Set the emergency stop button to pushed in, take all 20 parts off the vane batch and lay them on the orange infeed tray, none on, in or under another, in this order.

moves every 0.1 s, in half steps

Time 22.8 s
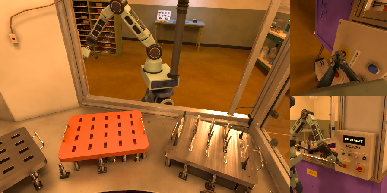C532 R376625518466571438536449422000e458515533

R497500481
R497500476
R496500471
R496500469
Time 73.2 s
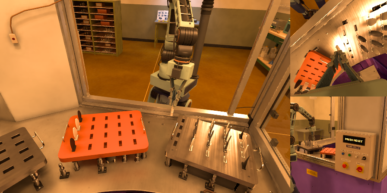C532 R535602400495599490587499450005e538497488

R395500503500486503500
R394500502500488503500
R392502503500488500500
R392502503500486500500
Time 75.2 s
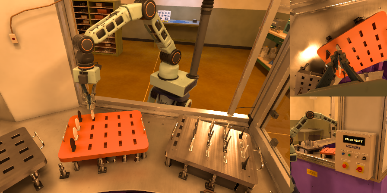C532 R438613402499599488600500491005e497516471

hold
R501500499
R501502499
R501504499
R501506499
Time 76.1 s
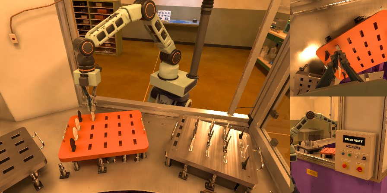C532 R439616402499599488600500491005e497517470

R500510500
R501510501
R501510501
R500510500
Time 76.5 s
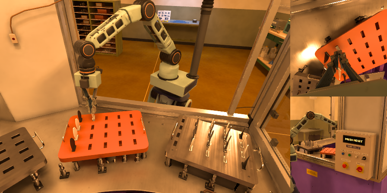C532 R439618402499599488600500491005e497517470

R500510500
R500510500
R500508500
R500504500500500500524
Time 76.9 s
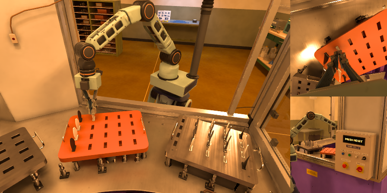C532 R439620402499599488600500491005e496518470

R500502500
hold
hold
hold
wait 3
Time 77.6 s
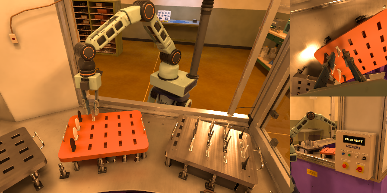C532 R439620402499599488600500491030e496518470

R500478500
R507456499
R531440496499504501500
R558440493500508500500
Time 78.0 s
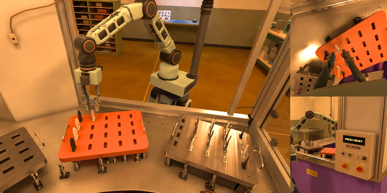C532 R440614402499599488600500490030e500514472

R583460490500510500500
R597484488500512500500
R603494488501512499500
R604494487501512499500
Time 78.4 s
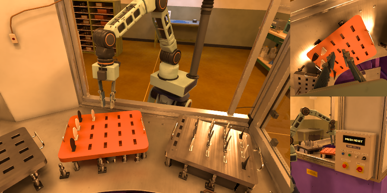C532 R462607399497599488598500481030e512507475

R604494487500512500500
R604494487500512500500
R604494487500512497500
R604496487500510497500
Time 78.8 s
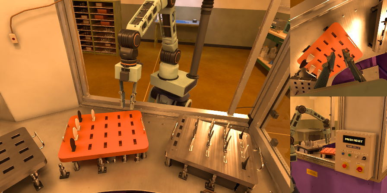C532 R485605396496599488596500472030e523502478

R604496487501512499500
R604494487500512500500
R605494485500512500500
R604494487501512499500
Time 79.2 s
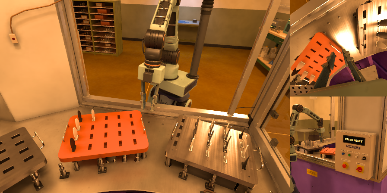C532 R506604394495599488593501464030e531500480

R603494485501512499500
R604494487499512499500
R604494487499512499500
R604494487500512500500
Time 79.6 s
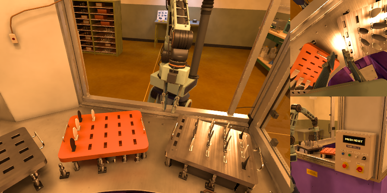C532 R532603390494599489589500454030e537500479

R605496485500512500500
R603496485500512500500
R594502488500510497500
R583510490499508499500
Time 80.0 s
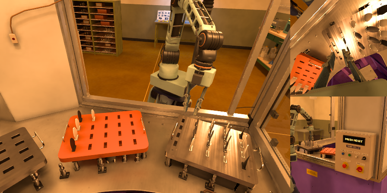C532 R552602387493599490585501447030e542501475

R557516491500506500500
R531520496
R509514498499502499500
hold
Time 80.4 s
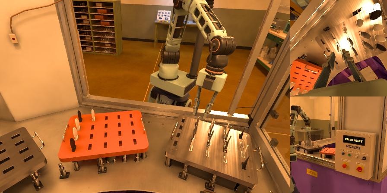C532 R562606386493599490583501444030e545503471

hold
R500500500
R500504500
R500516500
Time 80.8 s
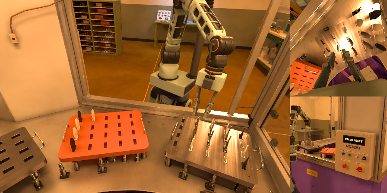C532 R562606386493599490583500444030e545503472

R500534500
R500548500
R500554500
R500544500
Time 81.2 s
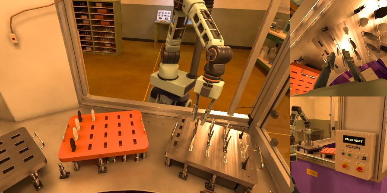C532 R562616386493599490583500444030e545505468

R500526500
R499512501
R500504500
hold
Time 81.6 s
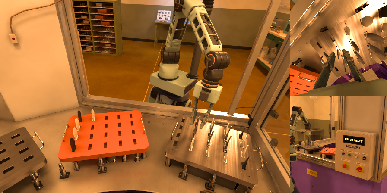C532 R562619386493599490583500444030e545505466

R500500500500500500470
hold
hold
hold
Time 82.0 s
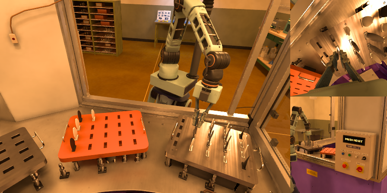C532 R562619386493599490583500444006e545505466

hold
hold
hold
hold
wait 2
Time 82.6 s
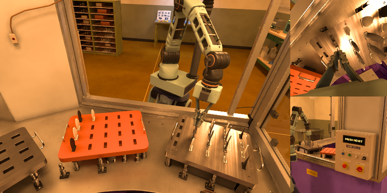C532 R562619386493599490583500444006e545505466

R500476500
R497450500
R490424501500498500500
R473416500501496499500
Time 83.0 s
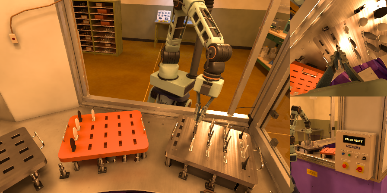C532 R561610386493599489583500444006e544503471

R439438501501492499500
R408470503500488500500
R394490502500486500500
R391500502501484501500
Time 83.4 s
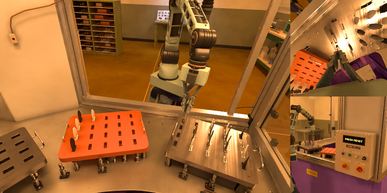C532 R543601387495599489587499452006e539501477

R391502502501484501500
R388502502501486501500
R390500500500486500500
R390500500499484501500
